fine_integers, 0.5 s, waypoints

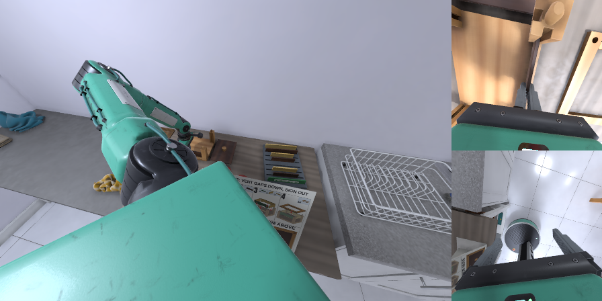R 429 -331 293, 0 0 -100, -34 -94 0, 110. L 228 716 47, 0 0 -100, -73 -69 0, 5. Base. Head 58 48. Camera 93 66 750, 35 57 -74, 85 -53 0
42872,-33142,29252,-30938,5378,7,11000,22769,71589,4684,-28831,12383,39,479,0,0,0,10123,8394

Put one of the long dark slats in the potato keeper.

42979,-33018,29243,-30944,5378,16,11000,22761,71642,4159,-28906,12417,67,1938,2,-9,-6,10105,8394
